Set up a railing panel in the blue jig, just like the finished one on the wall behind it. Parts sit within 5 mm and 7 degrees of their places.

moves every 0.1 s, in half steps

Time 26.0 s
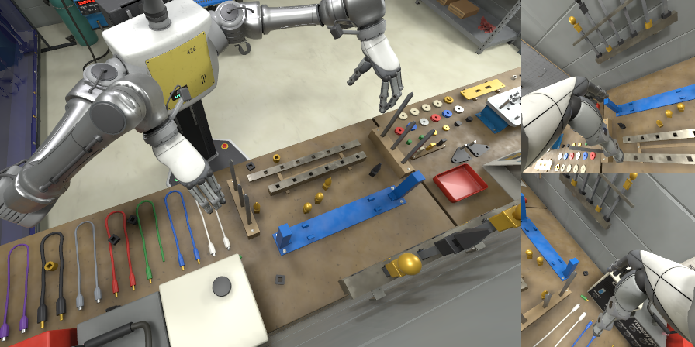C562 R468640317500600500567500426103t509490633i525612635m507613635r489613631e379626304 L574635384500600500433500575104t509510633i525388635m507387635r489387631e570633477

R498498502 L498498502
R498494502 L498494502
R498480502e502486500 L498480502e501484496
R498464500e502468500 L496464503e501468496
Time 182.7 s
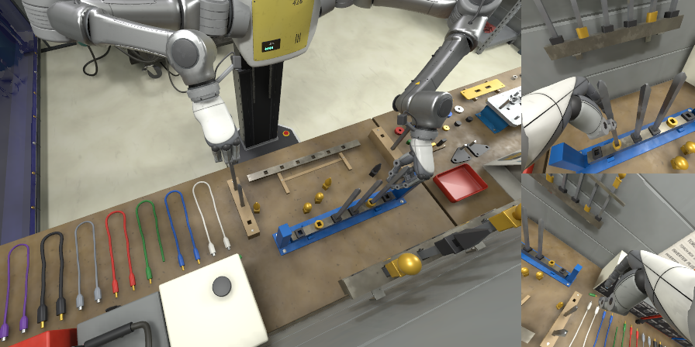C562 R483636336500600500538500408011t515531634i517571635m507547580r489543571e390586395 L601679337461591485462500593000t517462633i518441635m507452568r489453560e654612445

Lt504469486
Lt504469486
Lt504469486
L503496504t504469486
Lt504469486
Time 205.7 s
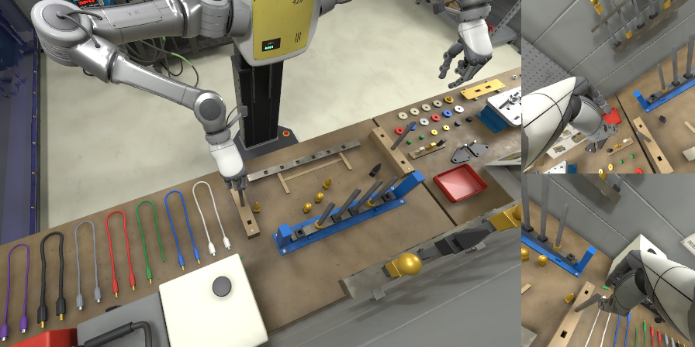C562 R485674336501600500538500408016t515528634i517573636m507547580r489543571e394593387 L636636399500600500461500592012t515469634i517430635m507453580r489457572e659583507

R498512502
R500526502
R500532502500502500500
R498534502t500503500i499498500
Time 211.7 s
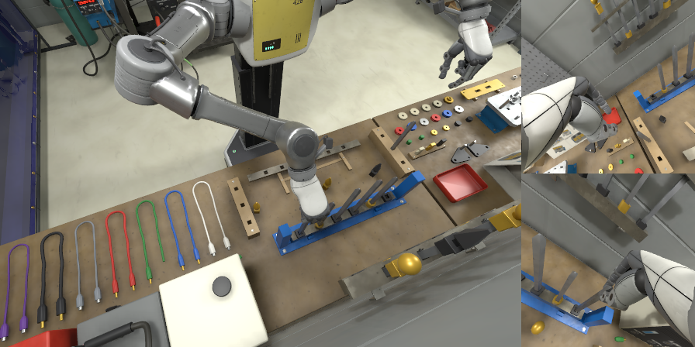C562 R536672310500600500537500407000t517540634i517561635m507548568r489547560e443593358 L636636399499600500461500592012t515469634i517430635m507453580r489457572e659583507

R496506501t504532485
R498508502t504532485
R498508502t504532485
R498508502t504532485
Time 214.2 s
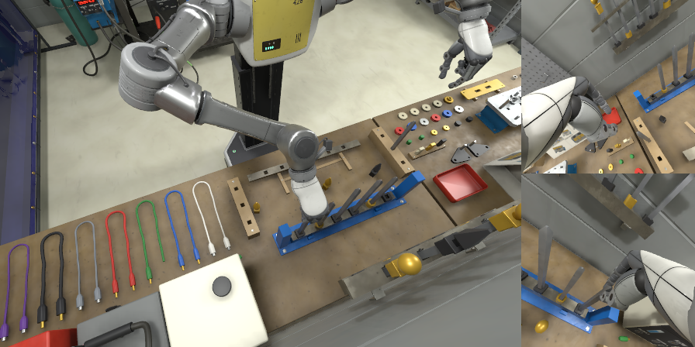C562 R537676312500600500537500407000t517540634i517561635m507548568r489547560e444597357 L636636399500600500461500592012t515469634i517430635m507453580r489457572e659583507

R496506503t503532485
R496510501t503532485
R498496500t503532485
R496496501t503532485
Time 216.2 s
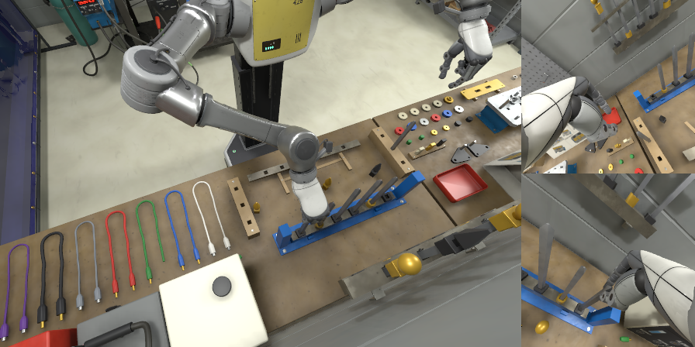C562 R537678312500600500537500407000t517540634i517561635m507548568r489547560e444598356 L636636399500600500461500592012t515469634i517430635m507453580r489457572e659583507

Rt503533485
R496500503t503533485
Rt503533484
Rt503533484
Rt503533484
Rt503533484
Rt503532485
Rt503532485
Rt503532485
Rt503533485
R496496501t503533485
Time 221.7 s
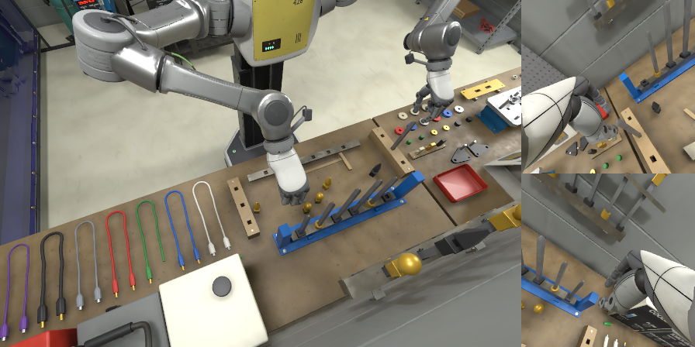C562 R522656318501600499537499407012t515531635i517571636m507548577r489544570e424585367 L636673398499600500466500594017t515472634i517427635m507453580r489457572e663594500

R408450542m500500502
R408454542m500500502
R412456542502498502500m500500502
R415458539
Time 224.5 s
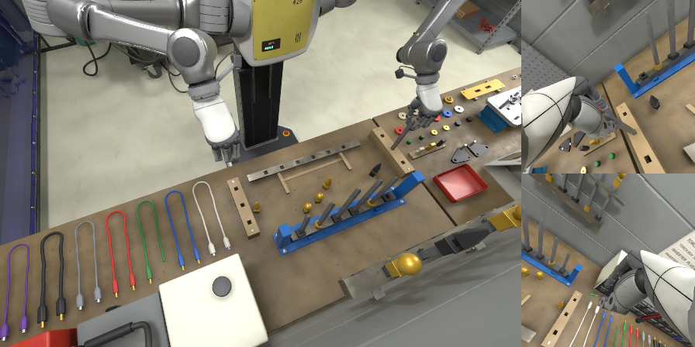C562 R483636336500600500538500407012t515531635i517571636m507547580r489544571e391583396 L635686398500600500462500593003t516464634i517438636m507453580r489457572e665600495

L498500502t500495499i501506498
Lt501483494i503518492m500500497r500500497
Lt503471487i505528485
Lt503468485i506530484m500500497r500500497
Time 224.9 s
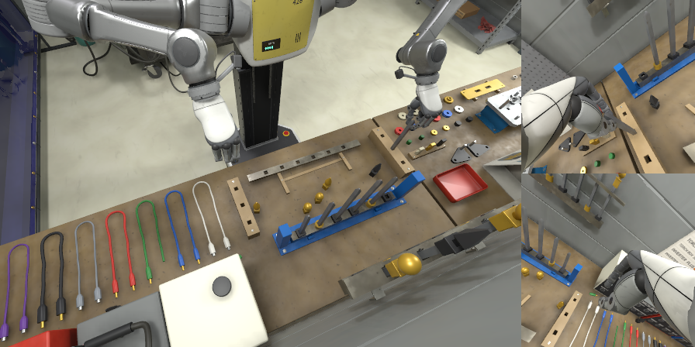C562 R483636336500600500538500407012t515531635i517571636m507547580r489544571e391583396 L635686398500600500462500593000t517462634i518440635m507452577r489457569e665600495

Lt503468486i506530484m500500497r500500497
Lt503469486m500500497r500500497
Lt504469486m500500497r500500497
L498498500t504469486m500500497r500500497
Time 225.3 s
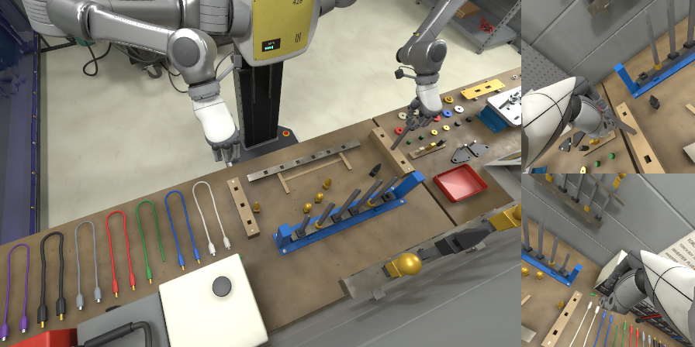C562 R483636336500600500538500407012t515531635i517571636m507547580r489544571e391583396 L635686398500600500462500593000t517462634i518440635m507452574r489457566e665600495

Lt504469486m500500497r500499497
Lt504469486m500500497r500499497
Lt504469486m500500497
Lt504469486m500500497r500499498
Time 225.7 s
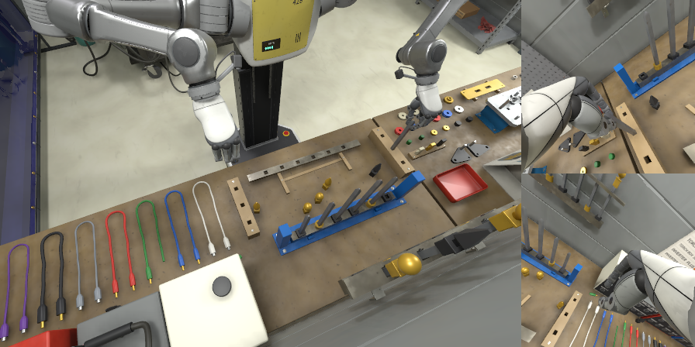C562 R483636336500600500538500407012t515531635i517571636m507547580r489544571e391583396 L635686398500600500462500593000t517462634i518440635m507452570r489456562e665601495

L498486502t504469486m500499497
L498466502t504469485r500499499
L498446502t504469485r500498499
L498428502t504469486
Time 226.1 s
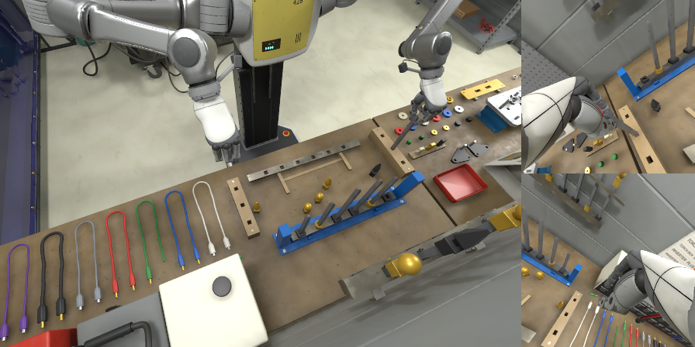C562 R484636336500600500538500407012t515531635i517571636m507547580r489544571e391583396 L635678398500600500462500592000t517462633i518440635m507451568r489454560e664598497

L498424500t504469486
L498432498t504469486e492468510
L497444494t504469486
L496458487t504469486
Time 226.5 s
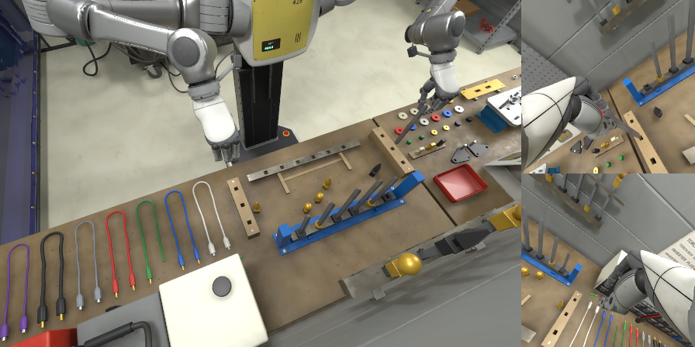C562 R483636336500600500538500407012t515531635i517571636m507547580r489544571e391583396 L635664397500600500462500593000t517462633i518440635m507451568r489453560e663592500

L492472477t504469486
L488482468t504469486
L482490456t504469486
L478496445t504469486
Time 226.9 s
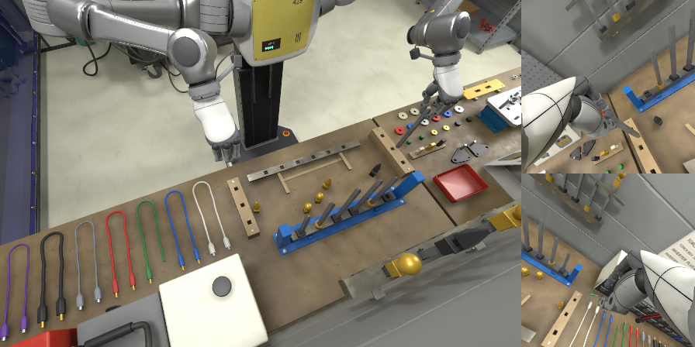C562 R484636336500600500538500407012t515531635i517571636m507547580r489544571e391583396 L632662390499600500462499593000t517462633i518440635m507451568r489453560e662590492

L473500436t504469486
L469502426t504469486e491498410
L468500420t504469486e486498409
L466498419t504469486e480500406
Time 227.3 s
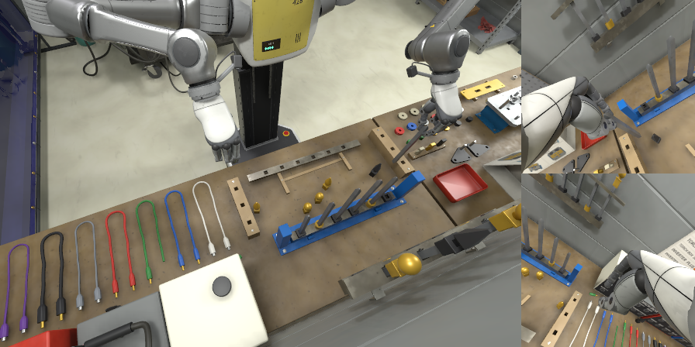C562 R484636336500600500538500407012t515531635i517571636m507547580r489544571e391583396 L626663374499600501462499593000t517462633i518440635m507451568r489453560e660590473

L466498419t504469486e476504409
L470502420t504469486e472508411
L475504425t504469486e472508422
L481508434t504469486
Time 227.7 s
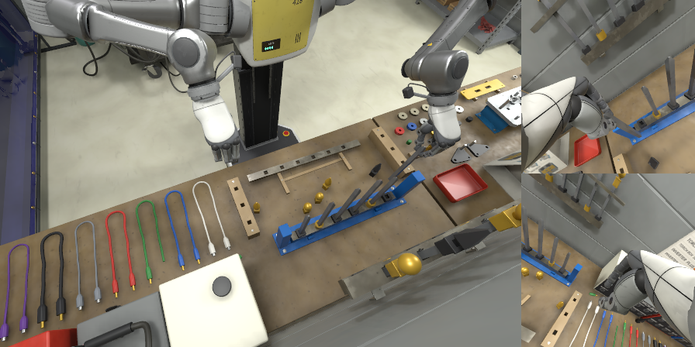C562 R483636336500600500538500407012t515531635i517571636m507547580r489544571e390583396 L619664354499600501462499593000t517462633i518440635m507451568r489453560e654591455

R501498504 L487510446t504469486
L492510457t504469486
L497512468t504469486
L499514480t505469486
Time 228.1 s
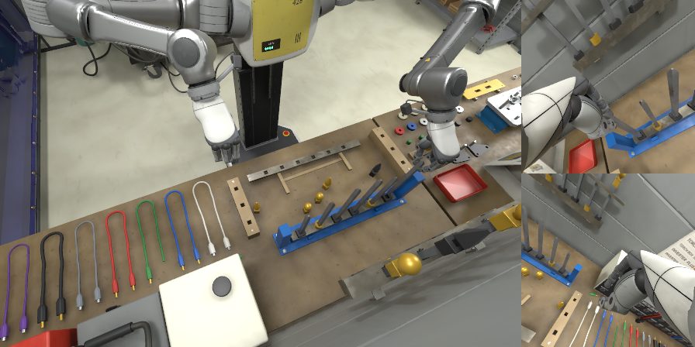C562 R483636336500600500538500407012t515531635i517571636m507547580r489544571e390583396 L617667345500600501462499593000t517462633i518440635m507451568r489453560e650593445

L498514490t505469486
L501514496t505469486
L500510500t505469486
L500504502t505469486
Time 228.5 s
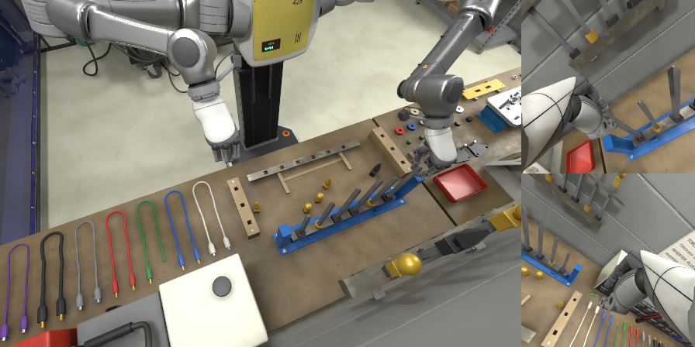C562 R483636336500600500538500407012t515531635i517571636m507547580r489544571e390583396 L617670343500600500462499593000t517462633i518440635m507451568r489453560e650596443

Lt505469486
Lt505469486
Lt505469486
Lt505469486
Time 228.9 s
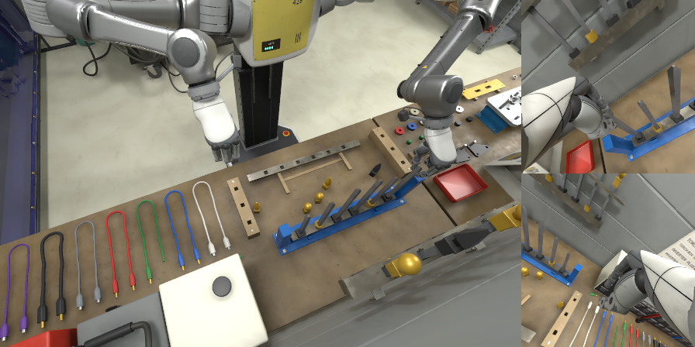C562 R483636336500600500538500407012t515531635i517571636m507547580r489544571e390583396 L617671343500600500462500593000t517462633i518440635m507451568r489453560e650596443

Lt505469486
Lt505469486
Lt505469486
Lt505469486
L503498504t505469486
Lt505469486
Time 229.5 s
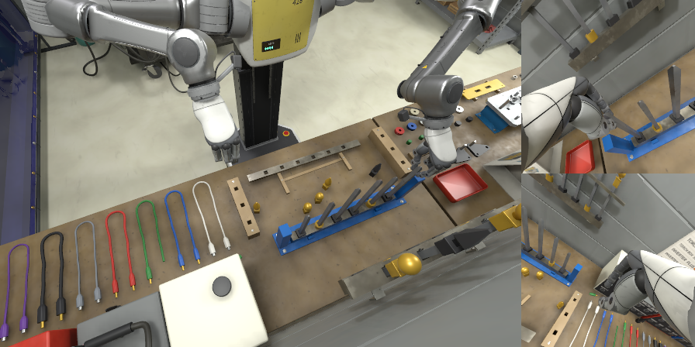C562 R483636336500600500538500407012t515531635i517571636m507547580r489544571e390583396 L617671343500600500462500593000t517462633i518440635m507451568r489453560e650596443

L501496504t505469486
Lt505469486i506530485
Lt505469486
L501498504t505469486
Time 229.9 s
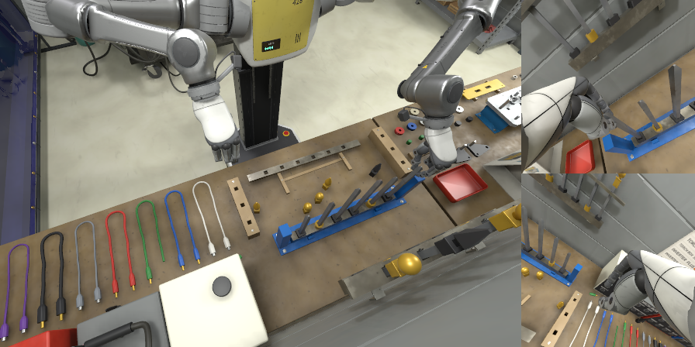C562 R483636336500600500538500407012t515531635i517571636m507547580r489544571e390583396 L617671343500600500462500593000t517462633i517440635m507451568r489453560e650596444

L501500504500496500500t505469486i506530484
L501502504t505469486
L501502506500496500500t505469486
L501502506500496500500t505469486
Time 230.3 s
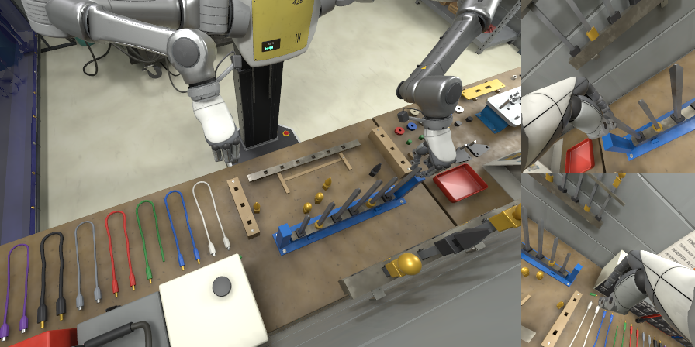C562 R483636336500600500538500407012t515531635i517571636m507547580r489544571e390583396 L617671343500600500460500592000t517462633i518440635m507451568r489453560e650597443

L501502506500496500500t505469486
L501504504t505469486
L501506504t505469486
L501508504t505469486
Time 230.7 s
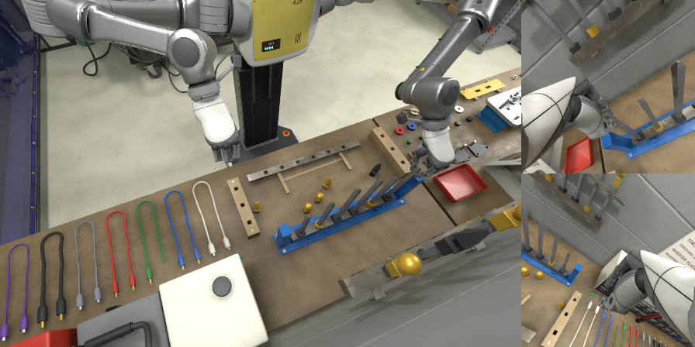C562 R483636336500600500538500407012t515531635i517571636m507547580r489544571e390583396 L617673344500600500458499591000t517462633i518440635m507451568r489453560e650598443

L500508502t505469486
L501512504t505469486e497506492
L501496504t505469486e500504498
L502496502t505469486e500504498
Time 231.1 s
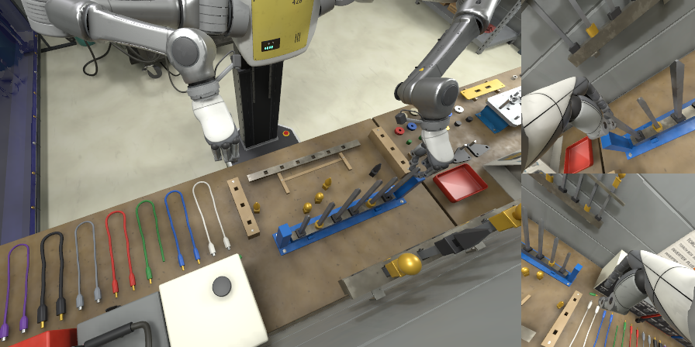C562 R483636337500600500538500407012t515531635i517571636m507547580r489544571e390583396 L617673344500600500458500591000t517462633i518440635m507451568r489453560e650598443

Lt505469486e497502494
Lt505469486
Lt505469486
Lt505469486
